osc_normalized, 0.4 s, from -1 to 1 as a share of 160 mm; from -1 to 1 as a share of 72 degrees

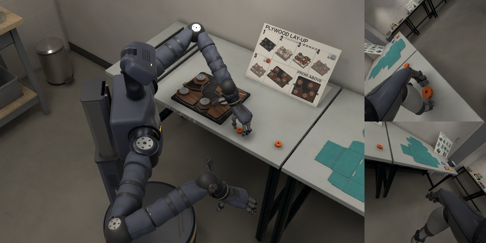R 381 -419 155, 0 0 -100, 100 0 0, 96, tips 15 -12 123, 21 106 124, 4 106 125, -13 107 122, -28 104 102. L 500 74 17, 0 0 -100, -59 81 0, 43, tips 15 -18 124, 24 -75 126, 6 -75 125, -10 -40 66, -22 -39 60. Base. Camera 182 -1124 1351, 3 69 -72, 100 -8 -4

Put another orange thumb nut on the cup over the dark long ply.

[0.000, 0.000, 0.000, 0.000, 0.000, 0.000, -1.00, 0.000, 0.000, 0.000, 0.000, 0.000, 0.000, 0.000, 0.000, 0.000, 0.000, 0.000, 0.000, 0.000, 0.000, 0.000, 0.000, 0.000, 0.000, 0.000, 0.000, 0.000, 0.45, 0.001, -0.046, 0.000, -0.005, 0.069, 0.000, 0.000, 0.056, 0.000, 0.000, 0.000, 0.000, 0.000, 0.000, 0.000, 0.000, 0.000, 0.000]
